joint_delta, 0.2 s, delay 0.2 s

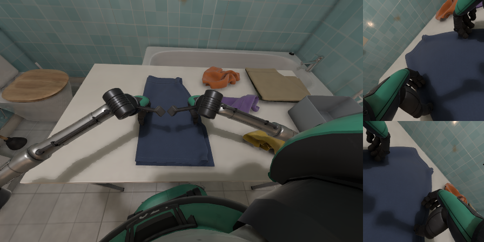R joints 19 52 -35 135 14 -90 60, 416 -209 22, 0 -9 -100, 98 -18 1, 52, tips 15 13 124, 21 80 125, 4 80 125, -13 81 122, -27 83 109. L joints 57 29 -70 111 27 -76 45, 477 -7 19, 3 8 -100, -89 45 1, 52, tips 15 -13 124, 21 -80 125, 4 -80 125, -13 -81 122, -28 -83 109. Torso joints 230. Base. Head -20 49. Camera 132 -27 468, 51 -23 -83, -34 -94 5

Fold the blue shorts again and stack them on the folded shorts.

R492500496491492514502501t500500500i500501500m500500500r500500500l500501500 L496498497491495508499501t500500500i500500500m500500500r500500500l500500500 B500500500
